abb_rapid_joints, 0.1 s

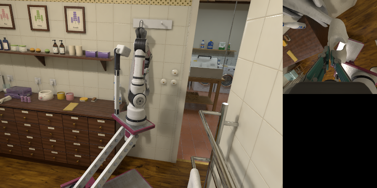R joints 12 1 54 115 14 59 19, 459 304 1244, -6 23 -97, 27 -93 -24, 4. Torso joints 507. Camera -532 -1010 1678, 57 75 -33, 81 -59 5
MoveAbsJ [12.3,0.6,54.2,115.0,13.7,58.6,19.4], vmax, fine, tool0;
g_MoveTo 4.1;
Set_torso [507.4];

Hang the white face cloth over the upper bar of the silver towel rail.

MoveAbsJ [19.5,-6.7,45.3,115.6,23.9,64.6,9.7], vmax, fine, tool0;
g_MoveTo 0.0;
